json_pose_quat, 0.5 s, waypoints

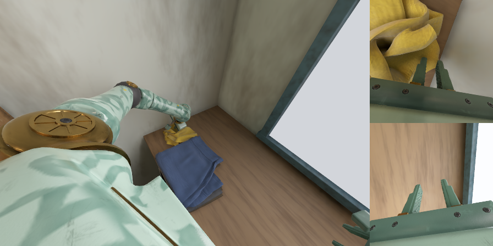R 423 -176 991, 42 18 -89, 91 0 42, 40. L 459 556 805, 9 50 -86, 11 86 50, 20. Base. Head 48 45. Camera 103 61 1430, 47 53 -71, 74 -67 0
{"right": {"position": [0.423, -0.176, 0.991], "rotation": [0.092, 0.673, 0.702, 0.213], "gripper": 0.040}, "left": {"position": [0.459, 0.556, 0.805], "rotation": [0.027, 0.067, 0.963, 0.260], "gripper": 0.020}, "base": [0.000, 0.000, 0.000], "head": [0.839, 0.784]}

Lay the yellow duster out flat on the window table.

{"left": {"position": [0.459, 0.558, 0.803]}}
